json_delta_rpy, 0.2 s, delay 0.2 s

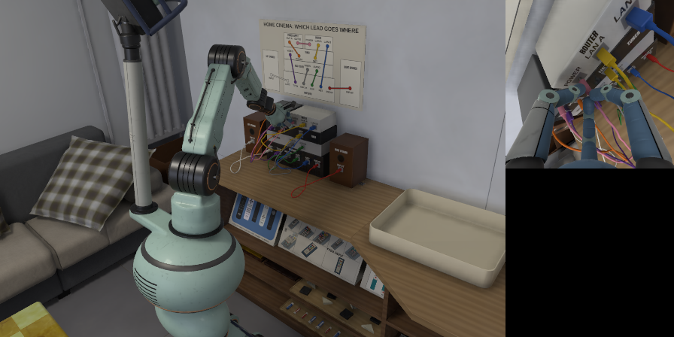R 662 232 240, 75 2 -67, -66 -14 -74, 6, tips 0 -16 148, 7 4 138, -8 3 139. Base. Camera -662 -915 923, 61 65 -45, 70 -71 -7

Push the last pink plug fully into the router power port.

{"arm": {"grip": 0.00, "thumb": {"thumb_x": 0.0, "thumb_y": 2.2, "thumb_z": -1.1}}}
